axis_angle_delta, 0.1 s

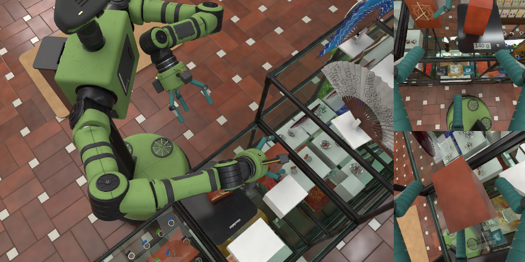R 592 -244 113, 53 53 -67, 71 -71 0, 102. L 361 -155 181, 53 -59 -61, -44 -81 39, 102. Camera 445 -636 1077, -7 42 -90, 99 11 -3

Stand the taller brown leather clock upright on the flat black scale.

right position: 0.4 0.4 -0.9; rotation: 0.37 -0.75 -0.55 0.2
left position: 0.0 0.0 0.0; rotation: 0.02 0.11 -0.99 0.1
